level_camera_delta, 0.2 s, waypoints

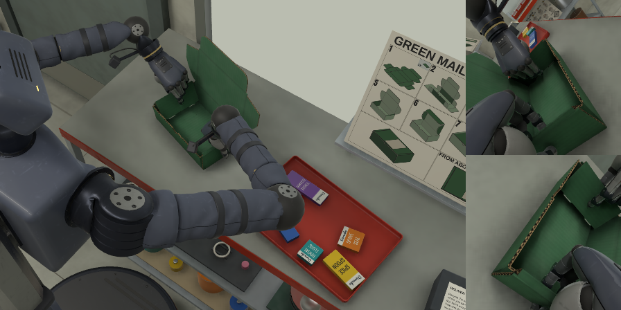R -24 1355 931, 29 95 -10, -56 25 79, 1, tips 14 31 124, 17 51 121, 7 45 63, -10 44 56, -22 42 51. L -156 1322 1096, 21 98 1, -65 13 75, 9, tips 16 -33 123, 15 -69 125, 6 -44 69, -10 -40 62, -21 -40 56. Base. Camera 1370, 0 83 56, 100 -1 0

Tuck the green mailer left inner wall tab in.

R501502500500500501499t502514496i500499500m500500500r500499499l500500500 L499501501500500500496t500499500i501507499m500500500r499499499l500500501 B500500500
